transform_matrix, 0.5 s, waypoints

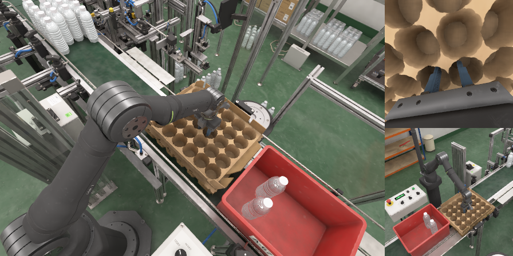R 671 -33 57, -1 -2 -100, 0 -100 2, 40. Camera 244 -265 846, 43 30 -85, 69 -72 9
matrix: 1.000 -0.001 -0.009 0.671 -0.001 -1.000 -0.019 -0.033 -0.009 0.019 -1.000 0.057; gripper: 0.040

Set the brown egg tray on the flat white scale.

matrix: 1.000 -0.003 -0.011 0.671 -0.004 -1.000 -0.012 -0.033 -0.011 0.012 -1.000 0.100
